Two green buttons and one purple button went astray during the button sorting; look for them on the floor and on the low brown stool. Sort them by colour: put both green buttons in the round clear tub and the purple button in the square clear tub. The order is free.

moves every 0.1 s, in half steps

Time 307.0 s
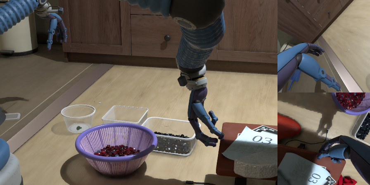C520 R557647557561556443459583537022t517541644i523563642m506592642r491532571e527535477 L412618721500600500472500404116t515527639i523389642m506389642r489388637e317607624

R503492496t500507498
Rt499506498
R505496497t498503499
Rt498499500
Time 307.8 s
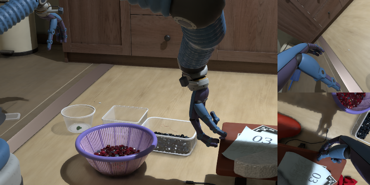C520 R558648557560556443459583537030t515533645i523563642m506592642r491532571e527535477 L412618721500600500472500404116t515527639i523389642m506389642r489388637e317607624

Rt501499500
Rt500503499
Rt500504499
hold
hold
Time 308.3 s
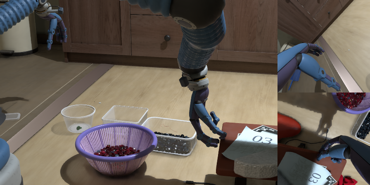C520 R558648557561556443459583537027t516536644i523563642m506592642r491532571e527535477 L412618721500600500472500404116t515527639i523389642m506389642r489388637e317607624

R500494500505500503500t500501500
R502494500509500508500
R504492499510500510500
R502494498508500510500
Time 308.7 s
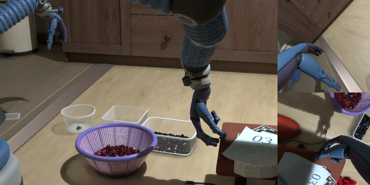C520 R558648557558561446455579541026t516536644i523563642m506592642r491532571e527533475 L412618721500600500472500404116t515527639i523389642m506389642r489388637e317607624

R502496498505500505500
R500498500
hold
R498498498t500504499
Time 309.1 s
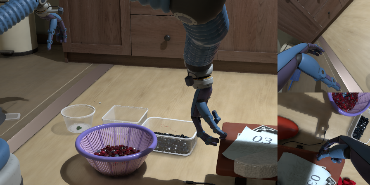C520 R558648558556564447453577543027t516536644i523563642m506592642r491532571e527533474 L412618721500600500472500404116t515527639i523389642m506389642r489388637e317607624

Rt500507499
Rt500510499
Rt500510499
hold
R496496499
Rt501509499
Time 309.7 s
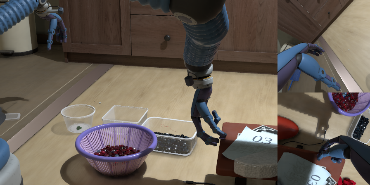C520 R558648558556564447453577543024t515538643i523563642m506592642r491532571e527532474 L412618721500600500472500404116t515527639i523389642m506389642r489388637e317607624

hold
Rt503507500
hold
Rt504506500
Rt503503500i500494500
Rt502503500
Rt500504500
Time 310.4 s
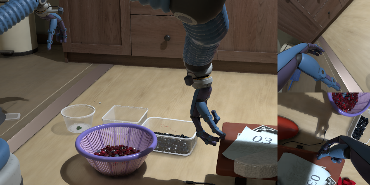C520 R558648558556564447453577543023t517538644i523559642m506592642r491532571e527532475 L412618721500600500472500404116t515527639i523389642m506389642r489388637e317607624

Rt498506500
Rt497508499i499498500
Rt497510498i499497500
Rt498512498i499496500
Rt500513498
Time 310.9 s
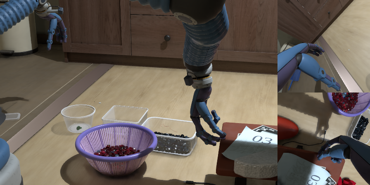C520 R558648558556564447453577543020t513539643i523557643m506592642r491532571e527532474 L412618721500600500472500404116t515527639i523389642m506389642r489388637e317607624

Rt503513498
Rt506513498i500496497
Rt508512499
Rt508510499i500497497
hold
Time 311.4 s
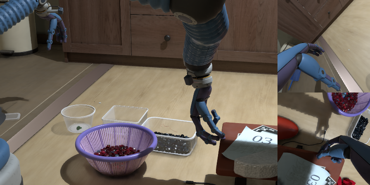C520 R558648558557564447453577543019t519541643i523556641m506592642r491532571e527532475 L412618721500600500472500404116t515527639i523389642m506389642r489388637e317607624

Rt495490500i500504500
Rt490484500i500508501
Rt487481500
Rt495492500i500501501
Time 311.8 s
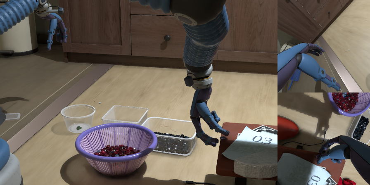C520 R558648558556564447453577543039t508524644i523563642m506592642r491532571e527533474 L412618721500600500472500404116t515527639i523389642m506389642r489388637e317607624

Rt503502500i500497500
Rt507507500i500497500
hold
Rt502503500
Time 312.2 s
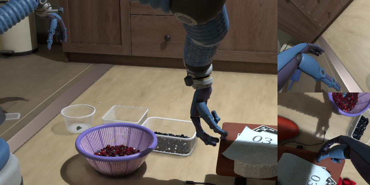C520 R558648558556564447453577543030t515531644i523560642m506592642r491532571e527533474 L412618721500600500472500404116t515527639i523389642m506389642r489388637e317607624

hold
hold
Ri500506501
hold
hold
Ri500501500
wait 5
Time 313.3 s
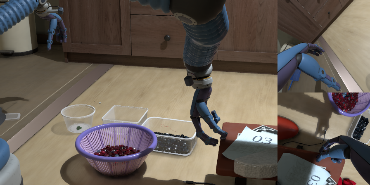C520 R558648558556564447453577543033t515531644i523566643m506592642r491532571e527533474 L412618721500600500472500404116t515527639i523389642m506389642r489388637e317607624

R503492496508496510500
R505488493515490517500
R508486491518488520500
R508488491518486522500
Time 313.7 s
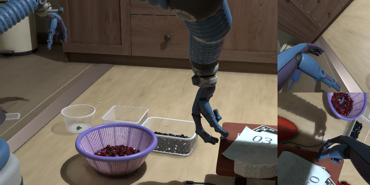C520 R559648557552573456443568546033t515531644i523566643m506592642r491532571e526530469 L412618721500600500472500404116t515527639i523389642m506389642r489388637e317607624

R510490492518486522500
R508494491515488519500
R505496495510492512500
R500498498505494507500
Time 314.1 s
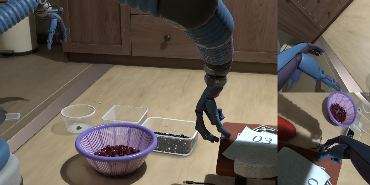C520 R560648557545584469431554547033t515531644i523566643m506592642r491532571e521533462 L412618721500600500472500404116t515527639i523389642m506389642r489388637e317607624

hold
R496498499
hold
R496496499
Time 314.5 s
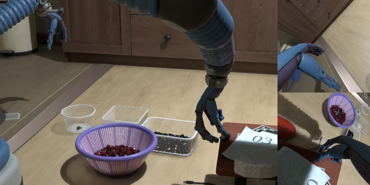C520 R560648557544585470429553547033t515531644i523566643m506592642r491532571e521533462 L412618721500600500472500404116t515527639i523389642m506389642r489388637e317607624

R494496499
R494496499
hold
hold
hold
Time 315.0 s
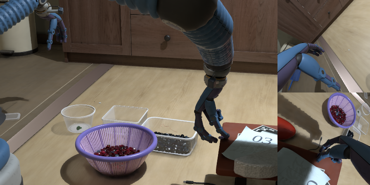C520 R559648557544585470429553547033t515531644i523566643m506592642r491532571e521533462 L412618721500600500472500404116t515527639i523389642m506389642r489388637e317607624

Ri500496500
hold
hold
hold
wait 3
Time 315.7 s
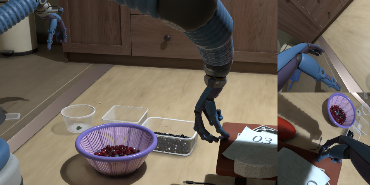C520 R559648557544585470429553547031t515531644i523562643m506592642r491532571e521533462 L412618721500600500472500404116t515527639i523389642m506389642r489388637e317607624

hold
hold
R498496500497498493500
R500496500494496491500
R500496500495498493500
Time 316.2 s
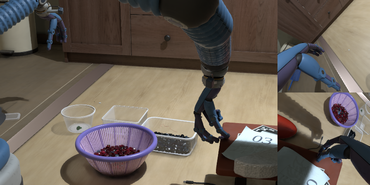C520 R559648557548582469431557544031t515531644i523562643m506592642r491532571e522532463 L412618721500600500472500404116t515527639i523389642m506389642r489388637e317607624

R502494498
R503494496503498505500
R503492496508498512500
R503490496511500515500
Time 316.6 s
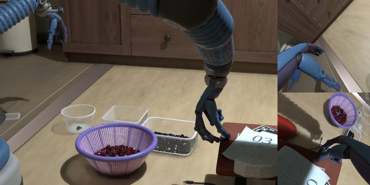C520 R560648556544585472428552546031t515531644i523562643m506592642r491532571e521532462 L412618721500600500472500404116t515527639i523389642m506389642r489388637e317607624

R505488497511500516500
R505490497511498516500
R504490499509498514500
R503492496508500512500
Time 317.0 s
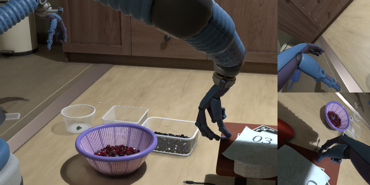C520 R560647557534592479422540548031t515531644i523562643m506592642r491532571e518536459 L412618721500600500472500404116t515527639i523389642m506389642r489388637e317607624

R503492496506500509500
hold
R500494500502500502500
hold
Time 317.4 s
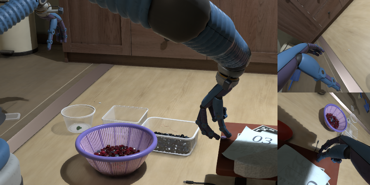C520 R560647556530593481421536549031t515531644i523562643m506592642r491532571e517537458 L412618721500600500472500404116t515527639i523389642m506389642r489388637e317607624

hold
R503496496503490507500
R505494495505478513500
R503494496507472514500e509500516
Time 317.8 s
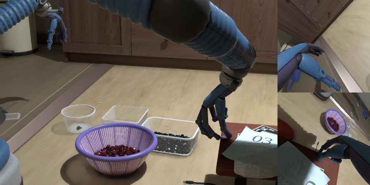C520 R561647556527595485416531544031t515531644i523562643m506592642r491532571e517538459 L412618721500600500472500404116t515527639i523389642m506389642r489388637e317607624

R502494498506470511500
R500496498502472509500
R499498496501474506500
R496498497502482502500
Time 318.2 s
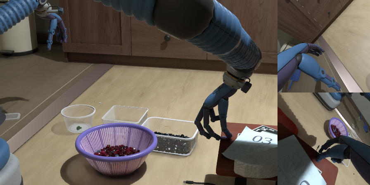C520 R561647556523597494406523524031t515531644i523562643m506592642r491532571e519537461 L412618721500600500472499404116t515527639i523389642m506389642r489388637e317606624

R494496499500490498500
R492498500498496491500
R491498502496500487500
R490498500495500483500
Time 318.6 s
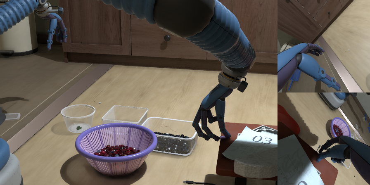C520 R560648556529595492407530521031t515531644i523562643m506592642r491532571e520535461 L412618721500600500472500404116t515527639i523389642m506389642r489388637e317606624

R489498502496500479500
R491498502496500477500
R492498500494500478500
R492498500496500481500
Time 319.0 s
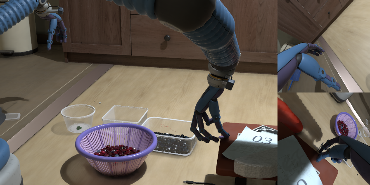C520 R559648557542590489412544520031t515531644i523562643m506592642r491532571e520533460 L412618721500600500472500404116t515527639i523389642m506389642r489388637e317606624

R494498501497500485500
R496498499498500491500
hold
hold
hold
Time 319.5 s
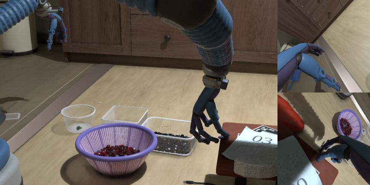C520 R559648557549587488416550519031t515531644i523562643m506592642r491532571e521532460 L412618721500600500472500404116t515527639i523389642m506389642r489388637e317606624

Rm500487500
Rm501489502
Rm501489502
Rm500489501
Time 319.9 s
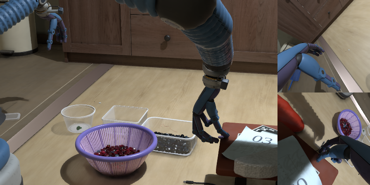C520 R559648557549587488416550519024t515531644i523562643m507579644r491532571e521532460 L412618721500600500472500404116t515527639i523389642m506389642r489388637e317606624

Rm499487499
Rm499487499
Rm500490499
Rm500494499
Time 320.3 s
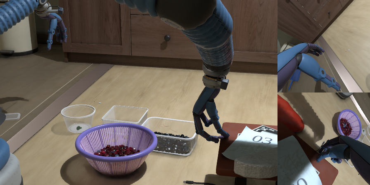C520 R559648557549587488416550519016t515531644i523562643m506563643r491532571e521532460 L412618721500600500472500404116t515527639i523389642m506389642r489388637e317606624

hold
hold
hold
R496496499
hold
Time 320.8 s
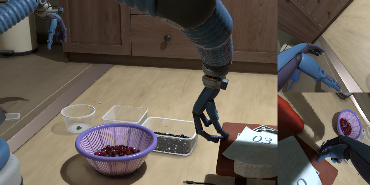C520 R558648557549587488416550519016t515531644i523562643m506562642r491532571e521532460 L412618721500600500472500404116t515527639i523389642m506389642r489388637e317606624

hold
R498494500
hold
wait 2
Ri500495500m500495500
